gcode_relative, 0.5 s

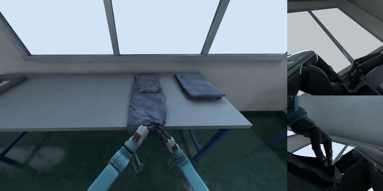R 478 -81 -18, 78 62 5, -13 8 99, 31, tips 15 26 124, 21 69 126, 4 73 125. L 478 -44 20, 68 -56 -47, -39 27 -88, 0, tips 15 -39 125, 21 -50 126, 7 -50 126. Base. Head 0 40. Camera 183 0 498, 77 0 -64, 0 -100 0

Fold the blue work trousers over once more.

T1 G91 G1 X0.1 Y-0.1 Z-1.0 A0.0 B0.0 C0.0 S28.8
T2 G91 G1 X-0.1 Y0.2 Z-1.1 A0.0 B0.0 C0.0 S0.1
